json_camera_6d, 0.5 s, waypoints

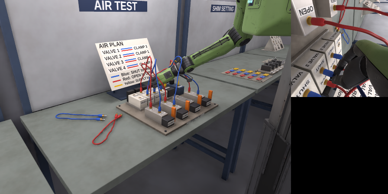R 55 -67 1152, -51 29 81, -73 35 -59, 0, tips 18 38 125, 21 55 124, 5 33 91, -11 40 109. Base. Camera 1361, 0 -92 -39
{"arm": {"position": [0.055, -0.067, 1.152], "rotation": [0.457, 0.889, -0.032, -0.729, 0.353, -0.586], "gripper": 0.000, "thumb": [0.018, 0.038, 0.125], "index": [0.021, 0.055, 0.124], "middle": [0.005, 0.033, 0.091], "ring": [-0.011, 0.040, 0.109]}, "base": [0.000, 0.000, 0.000]}

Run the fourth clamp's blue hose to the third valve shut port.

{"arm": {"position": [0.056, -0.063, 1.154], "rotation": [0.459, 0.888, -0.031, -0.730, 0.356, -0.584], "gripper": 0.000, "thumb": [0.020, 0.047, 0.122], "index": [0.020, 0.041, 0.118], "middle": [0.006, 0.033, 0.091], "ring": [-0.011, 0.040, 0.109]}, "base": [0.000, 0.000, 0.000]}
